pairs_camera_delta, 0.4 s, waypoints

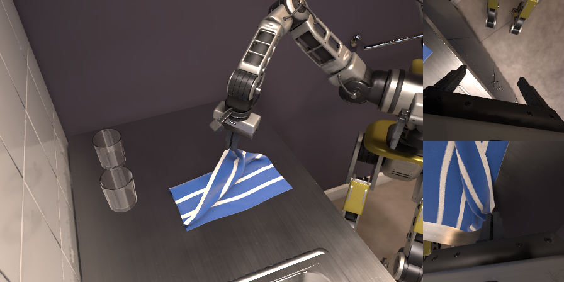R 55 11 983, -8 67 74, -88 -39 26, 3. L 459 18 774, 3 75 66, 91 25 -33, 110. Camera 1637, -3 -75 -66

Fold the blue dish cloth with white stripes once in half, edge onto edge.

R: position x=+30 y=+1 z=-46 rotation rx=+4.8 ry=+7.2 rz=+13.6 grip=+2 | L: position x=+0 y=+0 z=+0
